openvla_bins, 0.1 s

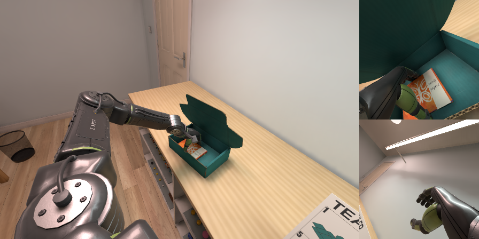R 506 231 50, 14 -17 98, 7 -98 -18, 44, tips 14 17 124, 21 77 125, 4 77 125, -12 77 122, -27 80 109. L 64 144 803, 0 81 58, -74 39 -54, 96, tips 14 14 122, 21 -101 126, 4 -108 125, -12 -105 122, -27 -100 104. Base. Head 49 36. Camera 1455, 0 -81 -58

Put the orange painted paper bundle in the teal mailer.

128 128 128 128 128 128 119 128 128 128 128 128 128 128 128 128 128 128 128 128 128 128 128 122 124 128 128 128 255 128 128 128 128 128 128 128 129 128 128 128 128 128 127 127 128 128 128 128 128
